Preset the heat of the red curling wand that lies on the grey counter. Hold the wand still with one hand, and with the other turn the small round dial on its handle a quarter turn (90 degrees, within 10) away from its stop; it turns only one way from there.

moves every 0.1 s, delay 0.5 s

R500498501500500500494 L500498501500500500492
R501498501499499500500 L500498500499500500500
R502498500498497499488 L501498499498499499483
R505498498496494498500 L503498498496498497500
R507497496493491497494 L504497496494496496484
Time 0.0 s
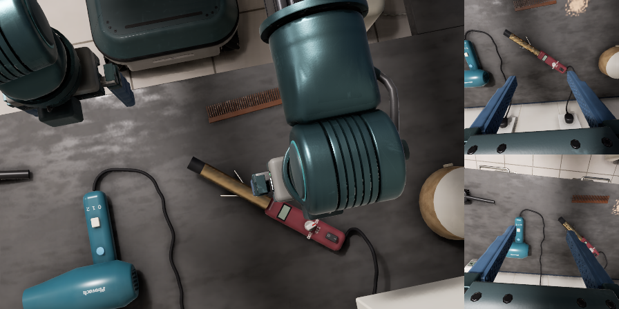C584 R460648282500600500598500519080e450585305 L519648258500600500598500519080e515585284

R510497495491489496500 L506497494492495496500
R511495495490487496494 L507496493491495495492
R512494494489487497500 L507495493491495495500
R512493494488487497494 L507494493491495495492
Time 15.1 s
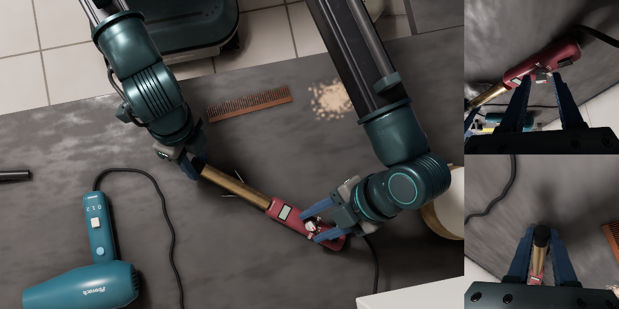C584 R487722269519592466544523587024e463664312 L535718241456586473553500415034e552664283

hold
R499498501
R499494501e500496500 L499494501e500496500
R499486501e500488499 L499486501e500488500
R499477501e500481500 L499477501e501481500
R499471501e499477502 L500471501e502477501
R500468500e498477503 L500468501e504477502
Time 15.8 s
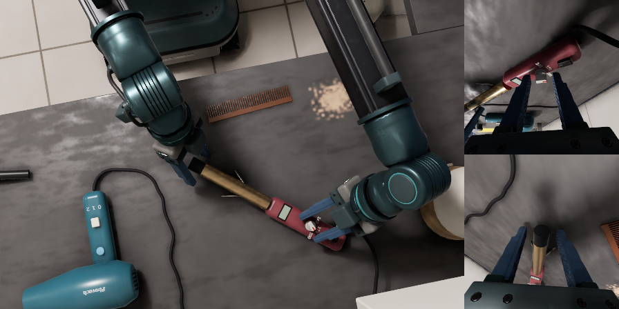C584 R487722269519592466544523587047e462664312 L535718241456586473553500415034e552664283

R500470500e499478502 L500470501e502478501
R499472501e500478500 L499472501e500478500
R499474501e501478499 L499474501e499478498
R499479501e502480496 L499480501e497480497
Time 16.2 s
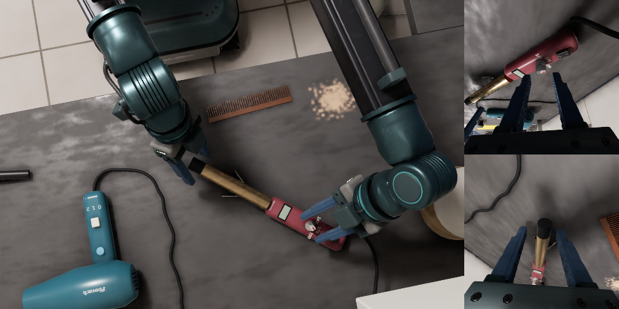C584 R487716269520592465544523587047e462660312 L534712241456585473553500415034e552660283

hold
hold
hold
hold
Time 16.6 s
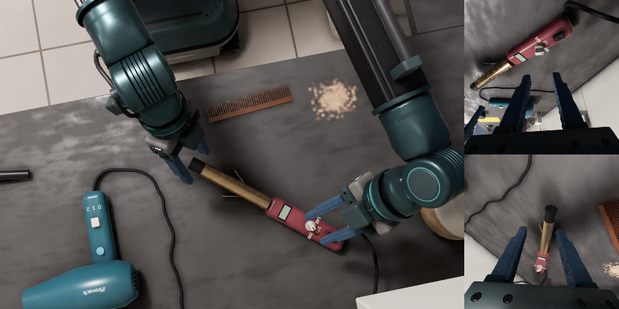C584 R487706269520591465544524587047e462649312 L535702242455585472553500415034e553649283

hold
hold
hold
hold
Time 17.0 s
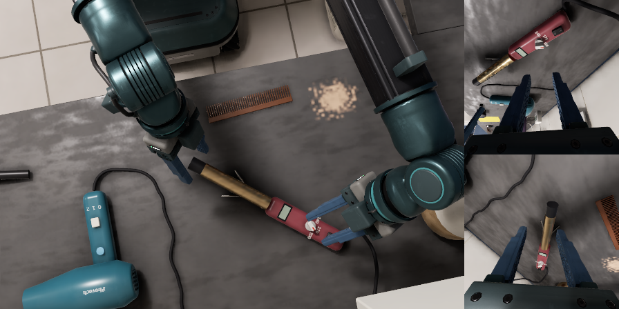C584 R487702269519592466544523587047e462644312 L535698242456586473553500415034e552644283

hold
hold
hold
hold
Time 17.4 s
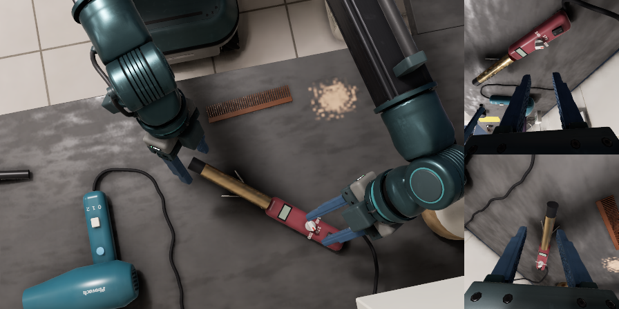C584 R487702269519592466544523587047e462644312 L535698242456586473553500415034e552644283

hold
hold
hold
hold
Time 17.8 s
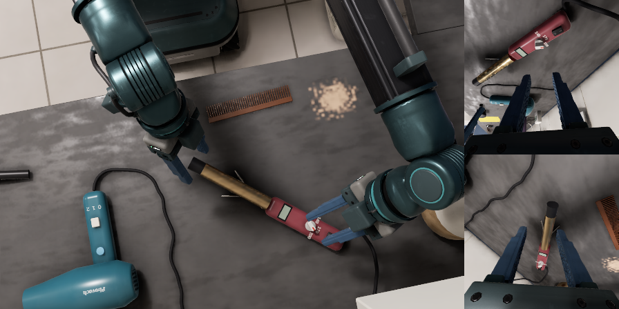C584 R487702269519592466544523587047e462644312 L535698242456586473553500415034e552644283

done
